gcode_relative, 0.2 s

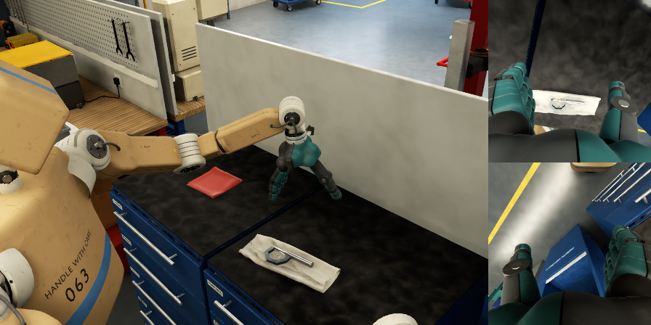R 660 -241 172, 0 0 -100, 0 100 0, 156, tips 0 -96 181, 43 93 184, 14 93 184, -14 93 184, -43 93 184. L 559 546 164, 13 4 -99, 92 -39 11, 156, tips 0 96 180, 43 -93 183, 14 -93 183, -14 -93 183, -43 -93 183. Camera 521 -673 1001, -10 85 -52, 99 7 -7

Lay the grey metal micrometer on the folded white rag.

M2
